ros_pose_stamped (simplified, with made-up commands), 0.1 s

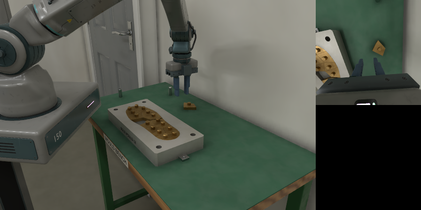R 433 368 865, -1 0 -100, 81 58 -1, 30. Base. Camera 531 -580 1231, -18 90 -40, 98 18 -4
pose: {position: {x: 0.4333, y: 0.3675, z: 0.8655}, orientation: {x: -0.456, y: -0.890, z: 0.004, w: 0.002}}
gripper: {position: 0.0304}
base: {forward: 0.0000, left: 0.0000, turn_left: 0.000}

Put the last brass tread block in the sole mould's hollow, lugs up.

pose: {position: {x: 0.4533, y: 0.4003, z: 0.8583}, orientation: {x: -0.524, y: -0.852, z: 0.001, w: -0.001}}
